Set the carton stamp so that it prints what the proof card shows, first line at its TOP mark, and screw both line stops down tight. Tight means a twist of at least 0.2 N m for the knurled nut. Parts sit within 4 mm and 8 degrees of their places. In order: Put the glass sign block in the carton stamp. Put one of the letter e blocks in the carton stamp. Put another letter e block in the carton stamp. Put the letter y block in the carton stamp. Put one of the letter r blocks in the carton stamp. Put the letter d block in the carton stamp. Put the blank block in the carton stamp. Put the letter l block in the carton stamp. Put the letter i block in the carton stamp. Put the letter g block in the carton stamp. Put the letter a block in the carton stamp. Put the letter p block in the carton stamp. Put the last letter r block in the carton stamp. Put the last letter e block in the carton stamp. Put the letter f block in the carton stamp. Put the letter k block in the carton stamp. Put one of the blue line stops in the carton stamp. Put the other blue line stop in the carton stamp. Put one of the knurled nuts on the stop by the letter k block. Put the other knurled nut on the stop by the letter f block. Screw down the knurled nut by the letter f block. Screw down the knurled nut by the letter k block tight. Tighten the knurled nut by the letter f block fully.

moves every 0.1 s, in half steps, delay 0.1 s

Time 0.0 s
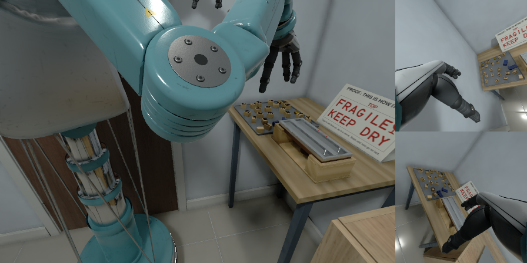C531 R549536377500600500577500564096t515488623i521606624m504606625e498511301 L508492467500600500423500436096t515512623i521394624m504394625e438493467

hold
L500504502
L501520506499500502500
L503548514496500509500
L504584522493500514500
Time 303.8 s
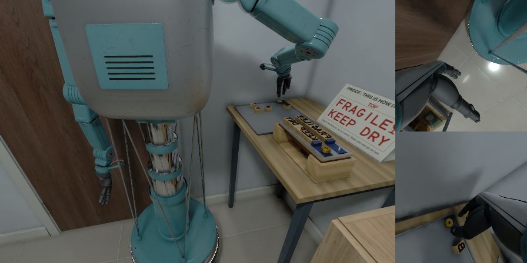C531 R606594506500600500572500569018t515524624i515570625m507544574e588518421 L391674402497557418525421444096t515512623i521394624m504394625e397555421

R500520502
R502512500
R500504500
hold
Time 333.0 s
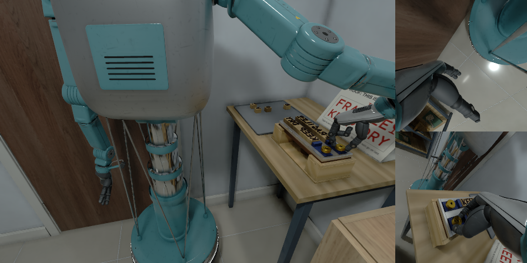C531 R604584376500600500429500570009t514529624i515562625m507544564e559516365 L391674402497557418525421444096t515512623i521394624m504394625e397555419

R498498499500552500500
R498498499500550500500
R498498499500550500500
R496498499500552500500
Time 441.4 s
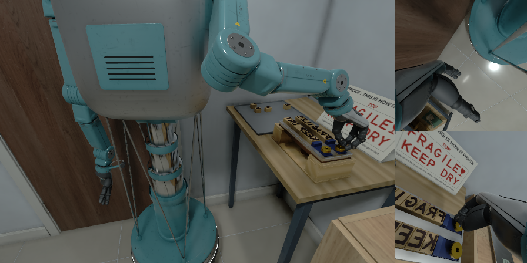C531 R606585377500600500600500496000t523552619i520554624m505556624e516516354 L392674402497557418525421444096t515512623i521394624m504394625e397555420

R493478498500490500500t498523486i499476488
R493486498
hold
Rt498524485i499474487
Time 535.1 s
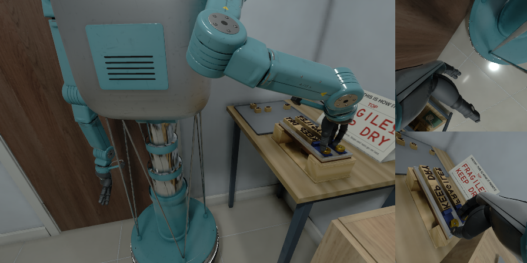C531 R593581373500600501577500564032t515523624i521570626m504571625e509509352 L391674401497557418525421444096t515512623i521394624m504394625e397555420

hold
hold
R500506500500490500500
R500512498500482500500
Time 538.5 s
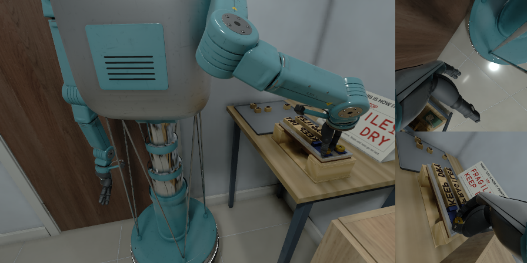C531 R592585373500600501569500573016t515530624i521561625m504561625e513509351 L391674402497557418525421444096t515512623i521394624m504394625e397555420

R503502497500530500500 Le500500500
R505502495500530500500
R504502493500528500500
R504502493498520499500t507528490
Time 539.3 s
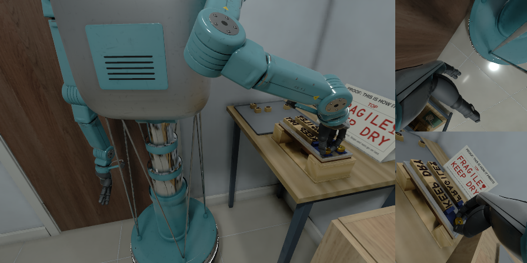C531 R592585374500600501587500550016t511530624i522560625m505562625e508509352 L391674402497557418525421444096t515512623i521394624m504394625e397555420

hold
R504504491498524500500
R504504491498546500500
R503504489498554500500t511528489e476516512
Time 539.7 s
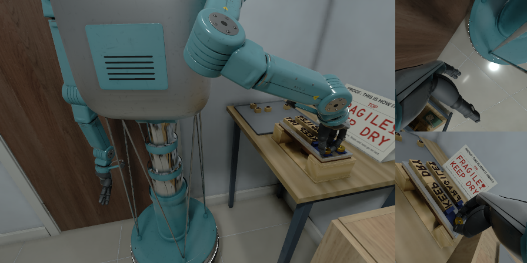C531 R592585374500600501589500545016t511530624i521560625m505562625e507509352 L391674402497557418525421444096t515512623i521394624m504394625e397555420

R503502489498548500500e481516513 Le500500500
R503502489498530500500t515529489
R501502487500514500500
R501502487t517529489
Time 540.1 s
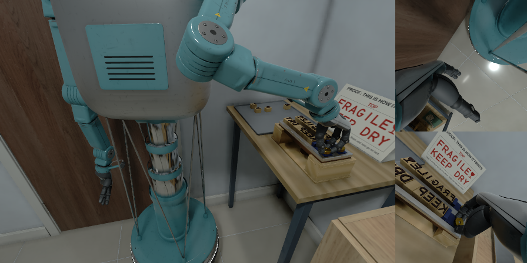C531 R593585374500600501598500517015t508530624i521559625m505563625e503512355 L391674402497557418525421444096t515512623i521394624m504394625e397555420

R501502487498504500500
Rt518530489
hold
Rt500516494i500489496m500492497
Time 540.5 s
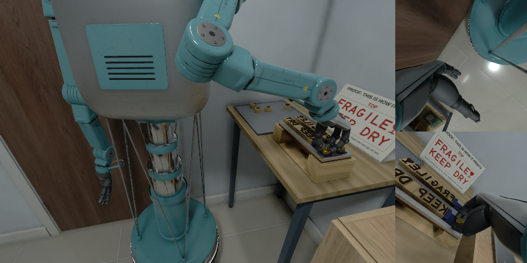C531 R593585375500600501599500516008t523536623i521557624m504562625e503513355 L391674402497557418525421444096t515512623i521394624m504394625e397555420

R495500487t494489504i500499499m500501500e499490496
R491498490t492481506i501504501m500505501 Le500500500
R492498492t492480506i500504501m500505501e500484492
R493498489499500502500t492481506i500504501m500505501
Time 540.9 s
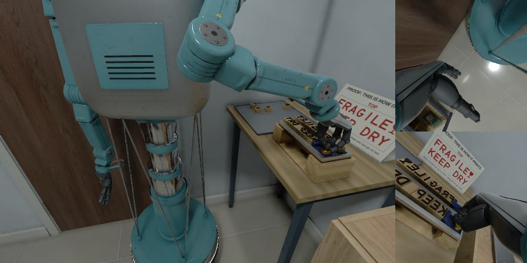C531 R593585375501600501599499515000t527549618i521556624m504561625e503512355 L392674402497557418525421444096t515512623i521394624m504394625e397555421

R495502489499488502500t492483504i500504500m500504500e506484492
R496504491498474500500t492482503i500508500m500506500e505492495 Le501500504
R499504494498458500500t491485501i500511500m500506500e511496495
R499502496500444500500t494490501i499510500e521498493
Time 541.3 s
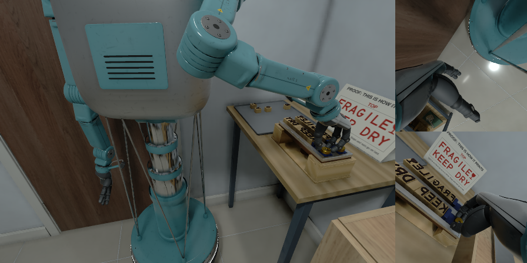C531 R592585374500600500597500524021t520529623i521563625m504567625e504509353 L391674402497557418525421444096t515512623i521394624m504394625e398555421

R500500500500436500500t497497501m500505501e531500492
R503502503500438500500t500502500i500501500m500505501 Le500500500
R503502503502448501500
R500504502502462501500m500504501
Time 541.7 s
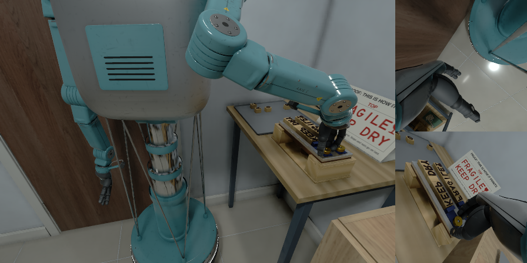C531 R592585373500600500579500562035t515521625i521573625m504570625e509509352 L391674401497557418525421444096t515512623i521394624m504394625e397555419

R500502500500480500500t500501500i500499500
Rm500501500
R500500500m500499500
Rt500503500i500498500m500498499
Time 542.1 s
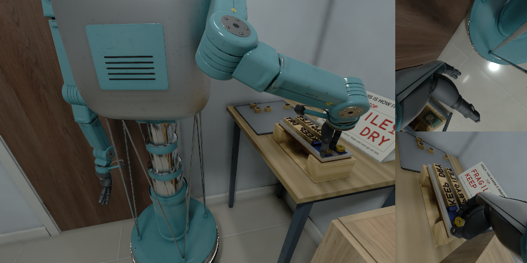C531 R592585373500600500567500575034t515523624i521571625m504573626e513510352 L391674402497557418525421444096t515512623i521394624m504394625e397555420

Rt501509498i500495499m500495499
Rt502520495i500488497m500492498
R501500498t503530489i499481494m500489497
R502500500t503530488i499482494m500490496
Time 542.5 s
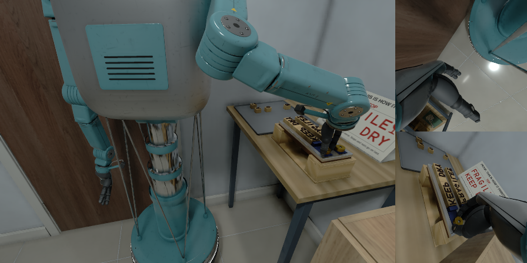C531 R592585373500600500567500574019t516531623i521565624m504567624e513510352 L391674402497557418525421444096t515512623i521394624m504394625e397555420

Rt503528488i499481493m500491497
Ri499481493m501491497
R504500499500500500500t503529487i499481493m501490497
hold
Ri500481493
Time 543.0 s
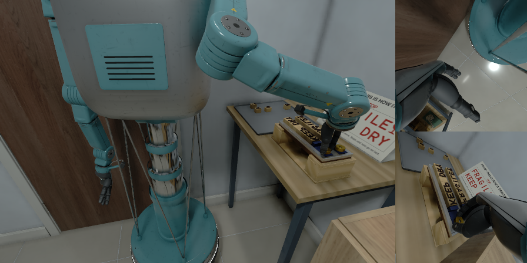C531 R592585373499600500566500575016t516533623i520563624m504564624e513510352 L391674402497557418525421444096t515512623i521394624m504394625e397555420

hold
hold
hold
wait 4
R504500499500510500500
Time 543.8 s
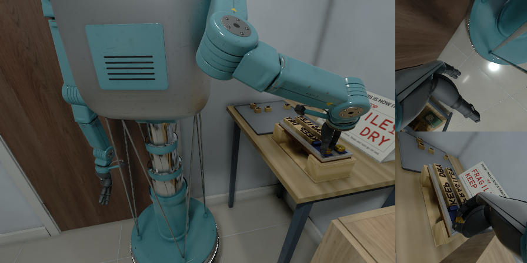C531 R592585373499600500566500575015t516533623i523561624m504564624e513510352 L391674402497557418525421444096t515512623i521394624m504394625e397555420

R505500497500520500500
R507500496500524498500
R507500494500522498500
R509500494500514498500
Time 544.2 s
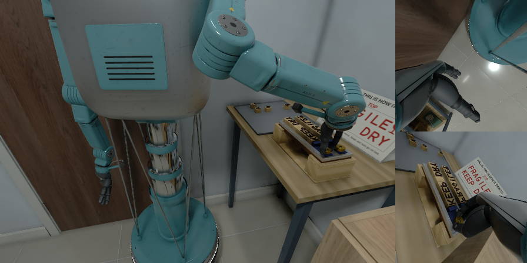C531 R592585373499600501574500567015t515533623i523561624m504564624e511509352 L391674402497557418525421444096t515512623i521394624m504394625e397555420

hold
hold
R507500494498514499500
R507500494498526500500
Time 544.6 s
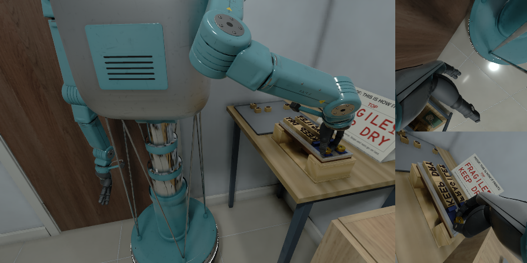C531 R592585373500600501578500563015t515533623i523561624m504564624e510509352 L391674402497557418525421444096t515512623i521394624m504394625e397555420

R506502492500530500500
R508502492500528498500t508530487i497484494m500489496
R508502492500520498500
hold
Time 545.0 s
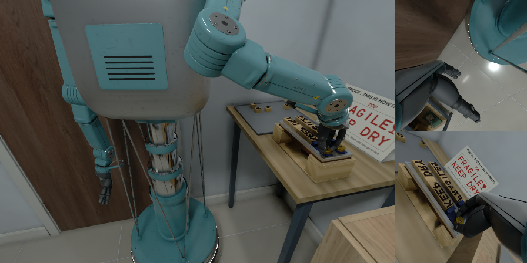C531 R592585374499600501587500548015t512533623i523561623m505565624e507509352 L391674402497557418525421444096t515512623i521394624m504394625e397555420

Rt511530486
hold
R506502492t508524491i498487495m500492497
R505500495t502508498i499495499m500498499
R501498498t499500500i500501500m500501500
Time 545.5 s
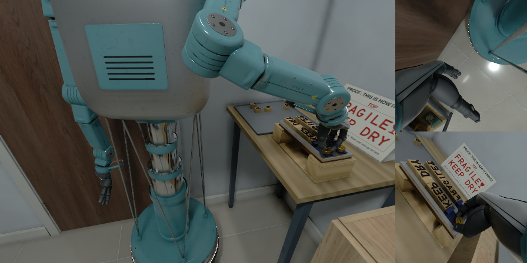C531 R592585373500600501589499546015t512532623i522561624m504564624e507509352 L391674402497557418525421444096t515512623i521394624m504394625e397555420

Rt499499500i500501500m500502500
R501500498498502500500t500499500i500502500m500502500
Rt500498500i500502500m500503500
R502500500t501496500i500503500m500505500
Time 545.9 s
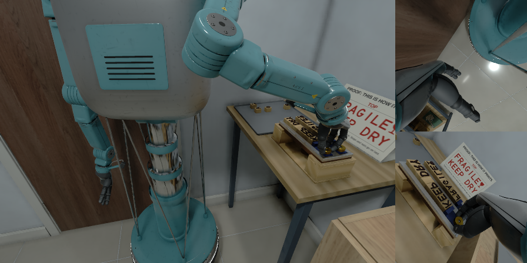C531 R592585373500600500589500545019t511530623i523564625m504566624e506509352 L391674402497557418525421444096t515512623i521394624m504394625e397555420

Ri500503499m500506500
Rm500506500
Rt500496500i500503500m500507501
R500494502t502496500i499503501m500507501e497504503
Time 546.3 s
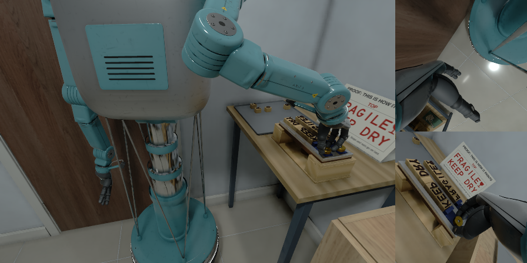C531 R592585373500600500590500545027t512527623i523567624m504569624e506509352 L391674401497557418525421444096t515512623i521394624m504394625e397555420

R500488502t502496501m500508502
R500482500500498500500t503498501i499502501m500506502e494500501
R502480500500496500500m500500501
R509486502500490500500m500496500e510500498
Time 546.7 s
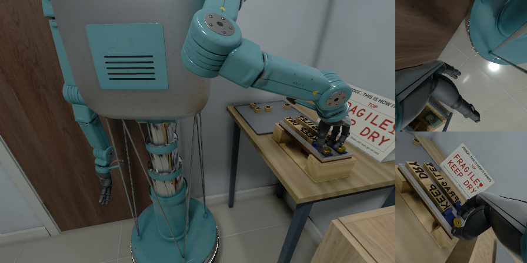C531 R593582373500600500589500545036t514522624i522570625m504577626e506509353 L391674402497557418525421444096t515512623i521394624m504394625e397555420

R521494501500484500500m500494499
R530500503500478500500
R534500504500472500500
R536500505500468500500
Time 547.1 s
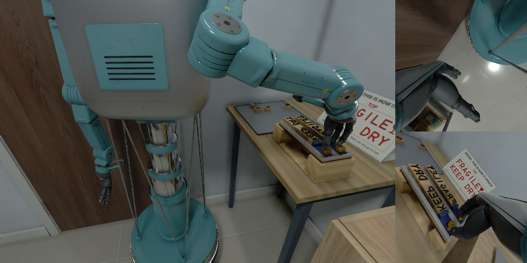C531 R596581374500600500584500555034t515522624i522571625m504572625e510509352 L391674402497557418525421444096t515512623i521394624m504394625e397555420

R537502507500468500500
R531504507500474500500
R520504505500482500500e530514505
R509502502500490500500 Le500500500
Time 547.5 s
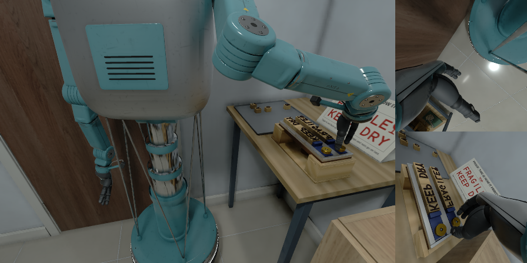C531 R603581375500600500570500572034t515522624i522571625m504572625e521510351 L391674401497557418525421444096t515512623i521394624m504394625e397555420

R502500500
hold
hold
R500506500e497510505
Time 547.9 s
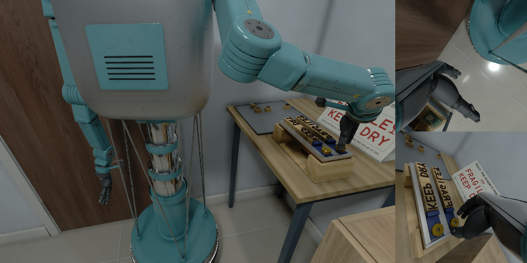C531 R605581375500600500566500575034t515522624i522571625m504572625e523511352 L391674401497557418525421444096t515512623i521394624m504394625e397555420

R499510502
R499514502e497522511
R500514500
R500512500
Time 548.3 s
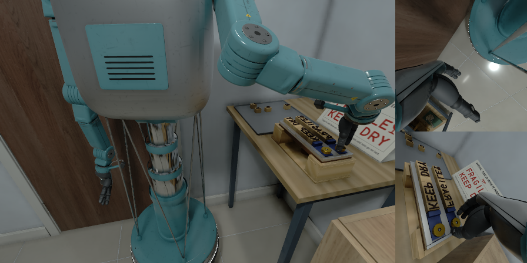C531 R604583376500600500566500575034t515522624i522571625m504572625e523514353 L391674402497557418525421444096t515512623i521394624m504394625e397555421

R499510502
hold
R500504500
hold
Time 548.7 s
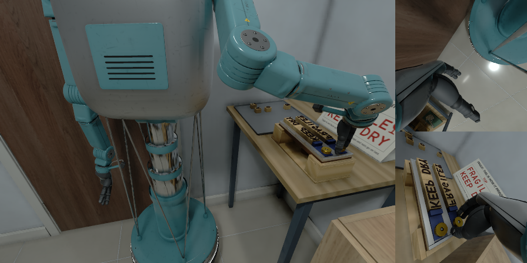C531 R604585376500600500566500575034t515522624i522571625m504572625e523516354 L391674402497557418525421444096t515512623i521394624m504394625e398555421

Ri500501500
Rt500499500
hold
Rt500502500i499498500m500498500
R500500498t500504500i500496500m500496500
Rm500496500
Rt500504500i500496500m500496500
Rt500504500i500496500m500496500
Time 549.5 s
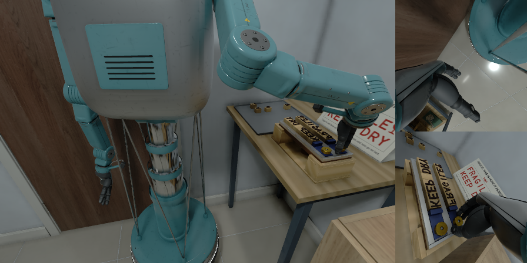C531 R604585376500600500566500575027t515526624i521568625m504568625e523516354 L391674402497557418525421444096t515512623i521394624m504394625e398555421

Rt500504500i500496500m500496500
Rt500504500i500496500m500496500
Rt500504500i500498500m500495500
Rt500501500i500499500m499500500
Rt501513496i499492497m500497498
Rt502526490i499483494m500492496
Rt504535485i499477491m501488495
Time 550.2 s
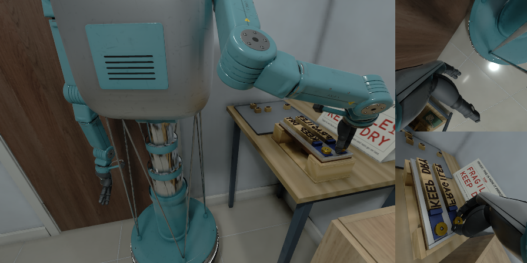C531 R604585376500600500566500575019t515529625i521564625m504564625e523516354 L391674402497557418525421444096t515512623i521394624m504394625e398555421

Rt504533485
R502500500t503530487i498480492
Rt502531486m500488495
Rt501532486i497481492
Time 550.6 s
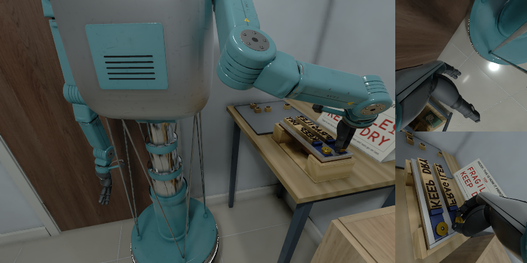C531 R604585376500600500566500575014t517532624i523560625m504563625e523516354 L391674402497557418525421444096t515512623i521394624m504394625e398555421

hold
Rm501488495
hold
R503500497500502500500
R505500497500510500500
R507500496500518500500e496484491
